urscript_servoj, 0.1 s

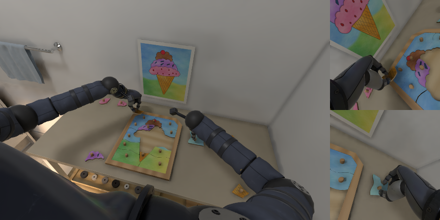R joints 42 39 -63 97 19 -77 75, 572 -214 48, -1 0 -100, 94 -35 0, 11, tips 15 28 125, 15 66 126, 7 44 74, -10 40 66, -22 40 59. L joints 47 26 -55 78 41 -56 16, 643 115 68, 1 0 -100, -90 44 -1, 1, tips 15 -34 124, 17 -56 126, 6 -45 63, -10 -42 56, -22 -42 51. Torso joints 756. Base. Camera 62 -170 656, 71 16 -68, 25 -97 4
servoj([0.7404, 0.6771, -1.0940, 1.6946, 0.3295, -1.3467, 1.3030]) # right
rq_move(225) # right
set_thumb([0.015, 0.028, 0.125]) # right
set_index([0.015, 0.066, 0.126]) # right
set_middle([0.007, 0.044, 0.074]) # right
set_ring([-0.010, 0.040, 0.066]) # right
set_little([-0.022, 0.040, 0.059]) # right
servoj([0.8278, 0.4584, -0.9592, 1.3652, 0.7121, -0.9835, 0.2767]) # left
rq_move(252) # left
set_thumb([0.015, -0.034, 0.124]) # left
set_index([0.017, -0.056, 0.126]) # left
set_middle([0.006, -0.045, 0.063]) # left
set_ring([-0.010, -0.042, 0.056]) # left
set_little([-0.022, -0.042, 0.051]) # left
set_torso([0.756])
set_base([0.000, 0.000, 0.0000])

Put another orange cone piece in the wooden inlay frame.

servoj([0.7405, 0.6770, -1.0941, 1.6946, 0.3285, -1.3463, 1.3034]) # right
set_index([0.015, 0.065, 0.126]) # right
set_little([-0.021, 0.040, 0.058]) # right
servoj([0.7559, 0.4745, -0.9649, 1.5401, 0.5916, -1.0646, 0.4459]) # left
rq_move(254) # left
set_thumb([0.016, -0.043, 0.122]) # left
set_index([0.018, -0.046, 0.123]) # left
set_middle([0.006, -0.044, 0.063]) # left
set_ring([-0.011, -0.043, 0.056]) # left
set_little([-0.022, -0.041, 0.051]) # left
set_base([0.000, 0.000, -0.0003])
